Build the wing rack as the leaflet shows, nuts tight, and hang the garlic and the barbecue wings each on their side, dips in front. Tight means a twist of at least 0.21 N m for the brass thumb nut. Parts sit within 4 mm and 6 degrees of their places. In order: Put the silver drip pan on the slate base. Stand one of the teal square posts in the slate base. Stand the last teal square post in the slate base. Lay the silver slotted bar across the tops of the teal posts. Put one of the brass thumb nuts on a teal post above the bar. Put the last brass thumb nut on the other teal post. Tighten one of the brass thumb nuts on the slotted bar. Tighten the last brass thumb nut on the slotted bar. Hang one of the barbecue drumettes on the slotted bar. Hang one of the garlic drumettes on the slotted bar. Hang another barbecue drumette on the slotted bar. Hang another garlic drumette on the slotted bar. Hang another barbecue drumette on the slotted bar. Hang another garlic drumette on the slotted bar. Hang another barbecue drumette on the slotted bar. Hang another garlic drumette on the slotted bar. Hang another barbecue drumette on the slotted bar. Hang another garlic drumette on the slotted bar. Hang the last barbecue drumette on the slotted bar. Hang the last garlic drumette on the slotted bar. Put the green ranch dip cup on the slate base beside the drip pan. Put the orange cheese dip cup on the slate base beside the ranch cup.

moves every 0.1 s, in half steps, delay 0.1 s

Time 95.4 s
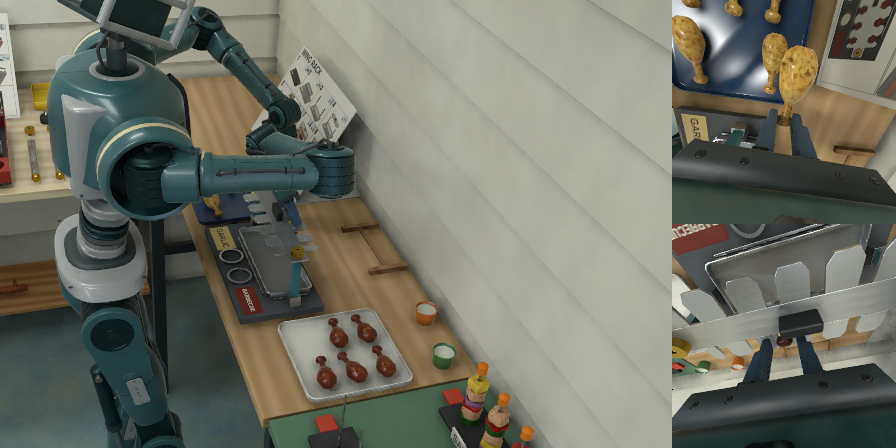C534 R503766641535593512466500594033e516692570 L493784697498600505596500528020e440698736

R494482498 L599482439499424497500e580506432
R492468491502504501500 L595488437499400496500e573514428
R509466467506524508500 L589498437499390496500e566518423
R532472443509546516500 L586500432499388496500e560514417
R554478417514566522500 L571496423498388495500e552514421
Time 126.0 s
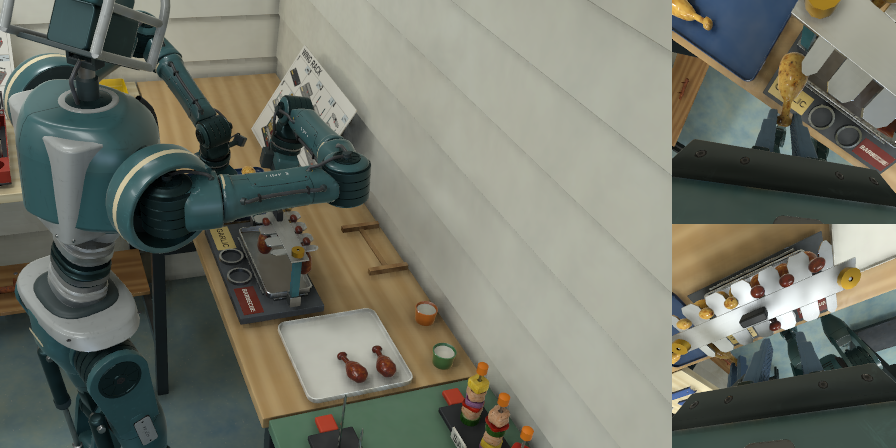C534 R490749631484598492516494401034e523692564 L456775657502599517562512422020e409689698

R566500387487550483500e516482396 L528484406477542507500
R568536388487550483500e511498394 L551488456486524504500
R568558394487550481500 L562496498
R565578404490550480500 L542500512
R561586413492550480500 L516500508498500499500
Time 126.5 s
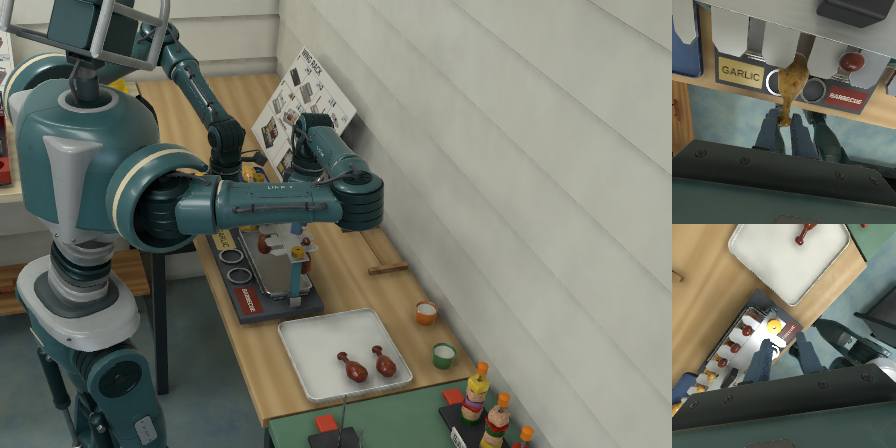C534 R507750603495599486469485406034e527688538 L464772639500600500535500406020e419691693

R559594421492550480500
R557600426493550478500
R557606433495548477500
R554606436497548478500e493530472
R548596445499542478500e494528481
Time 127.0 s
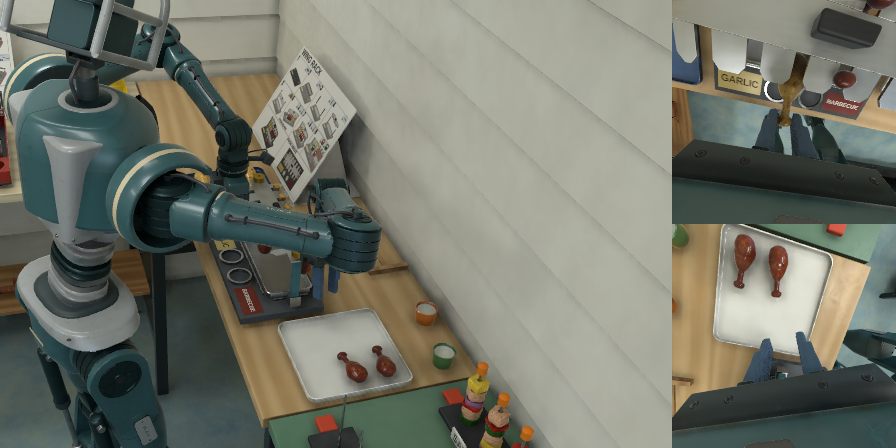C534 R522775582506598480428490431034e525698522 L466772640500600499535500406020e419692693

R539578454498534480500
R522544472499520489500
R508514490 L500498500
R502500501
R499500502500500500500
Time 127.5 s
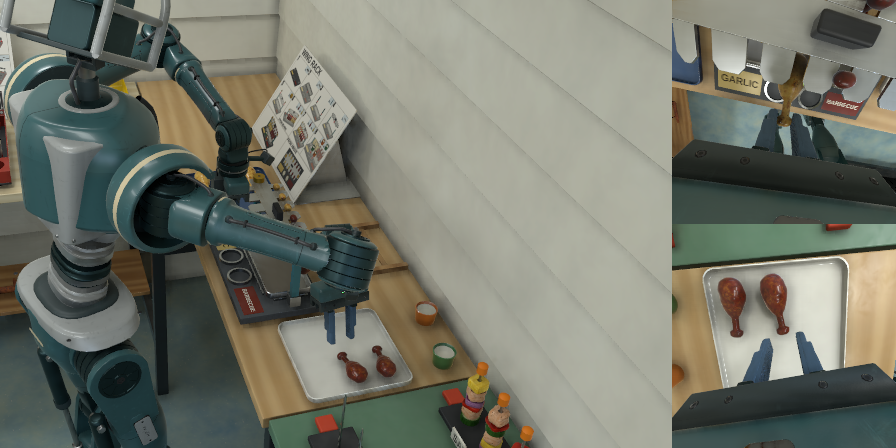C534 R531792573512597477412500452034e524703519 L466772640500600500535500406020e419692693

hold
hold
hold
R504520495 L519490506500502500500
R508540490 L540478514497504501500
R509550486 L547474518496504507500
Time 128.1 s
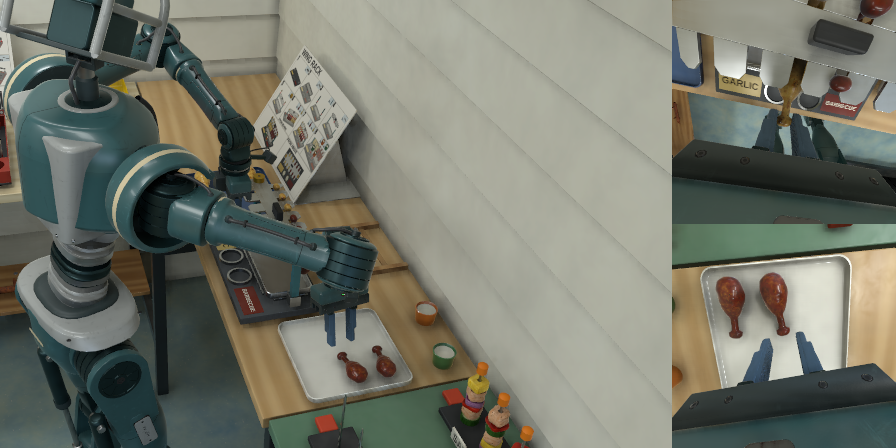C534 R531795572512597477412500452034e524704519 L469770640500600499534499406020e420691692

R508546488501500498484 L543476517496500511500e523488482
R504530493 L539484515496498518500e531498477
R501514498 L540492514493498521500e534510474
L538498513493498521500
R500502500 L534500512495498515500
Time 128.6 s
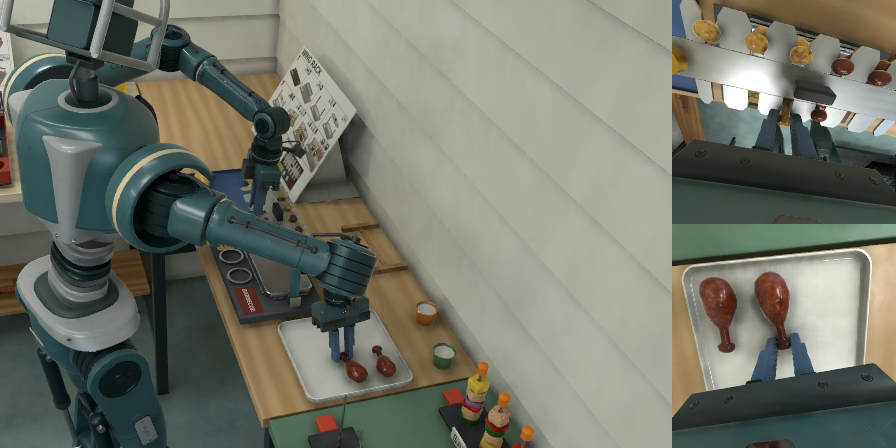C534 R533802570513597477412500452020e524708520 L480766645486599494534499406020e426691688

L521500507497498508500
R500498500 L508502503499500502500
R498470499 L496504499
R491440501499498502500 L489508496
R456432504499480504500 L489508496
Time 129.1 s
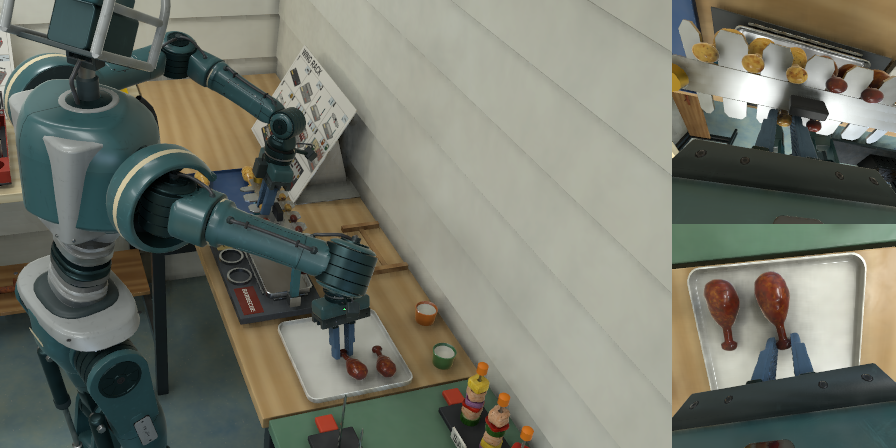C534 R532798570513597477412500452020e524707519 L483767646480598492535500406020e430694684

R417442508497460508500e499476485 L492506497500500500514
R392454512499446510500e501484503 L498502499
R387460521498442512500e507490522
R387466535500440513500e514492545 L499500502
R392468552502440513500 L501496503
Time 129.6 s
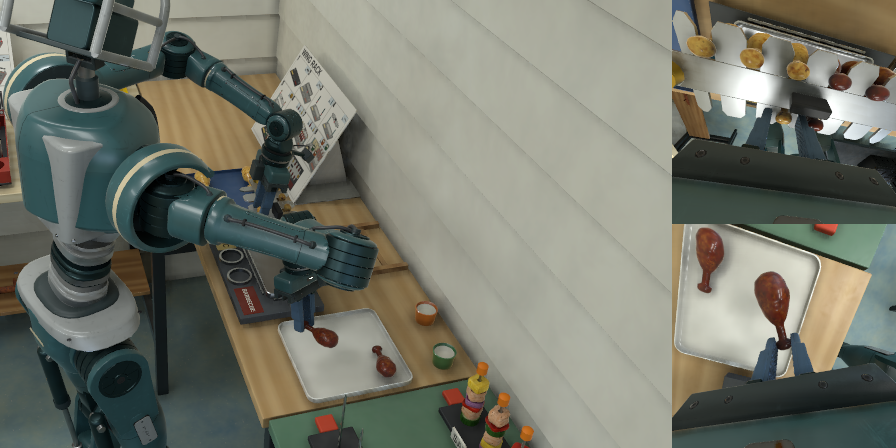C534 R509785574514597482439494421020e524702518 L482768645480598492535500406034e430694685

R397472566502440513500 L503480503
R400474578502442513500 L504466508502496501500
R406476584504442514500e503502621 L487460533510480501500
R408478589506442515500e494498618 L467462567520462503500e461458527
R411478592507442515500e485498611 L447472598527446501500e440454541
